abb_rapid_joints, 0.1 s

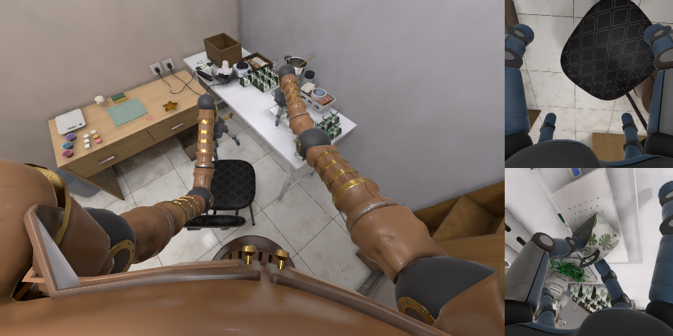R joints -14 60 0 36 -13 -77 -53, 983 -85 814, 35 -14 -93, 39 92 0, 34, tips 0 -26 179, 125 0 172, 0 27 179, -128 0 172. L joints 1 24 4 94 -1 -115 88, 703 283 751, 5 -1 -100, 5 -100 1, 195, tips 0 110 179, 110 0 179, 0 -110 179, -110 0 179. Torso joints 294. Camera 105 10 1522, 50 7 -86, 13 -99 0
T_ROB_R: MoveAbsJ [-13.7,59.8,-0.1,35.6,-13.1,-77.2,-52.7], vmax, fine, tool0;
T_ROB_R: g_MoveTo 33.5;
T_ROB_R: Set_thumb [0.0,-25.8,179.2];
T_ROB_R: Set_index [125.3,-0.1,172.3];
T_ROB_R: Set_middle [-0.1,27.3,178.7];
T_ROB_R: Set_ring [-127.9,-0.1,171.7];
T_ROB_L: MoveAbsJ [1.3,24.1,3.8,94.0,-0.8,-114.7,88.0], vmax, fine, tool0;
T_ROB_L: g_MoveTo 195.4;
T_ROB_L: Set_thumb [0.0,109.8,178.8];
T_ROB_L: Set_index [109.8,0.0,178.8];
T_ROB_L: Set_middle [0.0,-109.9,178.8];
T_ROB_L: Set_ring [-109.8,0.0,178.8];
Set_torso [293.8];

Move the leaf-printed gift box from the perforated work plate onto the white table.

T_ROB_R: g_MoveTo 39.7;
T_ROB_R: Set_thumb [0.0,-29.9,178.7];
T_ROB_R: Set_index [127.4,-0.1,171.3];
T_ROB_R: Set_middle [-0.1,31.3,178.7];
T_ROB_R: Set_ring [-128.6,-0.1,171.2];
